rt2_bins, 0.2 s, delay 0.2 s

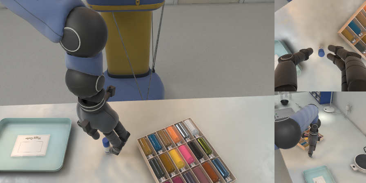R 849 -78 71, -4 5 -100, 53 85 2, 46, tips 0 -35 177, 15 34 178, -15 33 178. Camera 1191 -4 666, -66 4 -75, 5 100 0

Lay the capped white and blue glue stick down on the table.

0 129 128 127 142 148 116 178 128 128 128 128 128 128 128 128 128
